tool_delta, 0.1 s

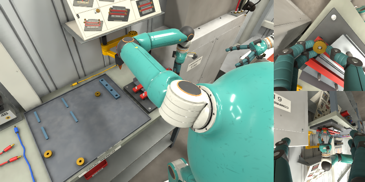R 525 532 728, -83 56 2, -2 0 -100, 126, tips 0 -75 146, 12 74 147, -12 74 147. L 226 614 701, -1 100 0, -20 0 -98, 19, tips 0 21 145, 12 -18 147, -12 -11 145. Base. Camera 683, 0 74 67, 100 0 0

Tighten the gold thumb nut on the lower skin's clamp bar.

R501500500500500500500t500500500i500500500m500500500 L505500500501501541483t500485495i500517494m500504498 B500500500
